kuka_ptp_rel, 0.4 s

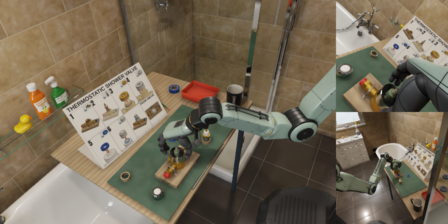R joints -32 24 95 -19 -86 28, 642 291 925, 0 0 -100, 100 0 0, 70, tips 19 12 149, 31 100 150, 8 101 150, -13 48 79. Torso joints 669. Camera 342 872 1691, 36 -67 -65, -91 -41 -9

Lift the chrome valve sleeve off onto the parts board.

PTP_REL {A1 0.03, A2 -0.25, A3 -0.73, A4 0.00, A5 0.93, A6 0.30}
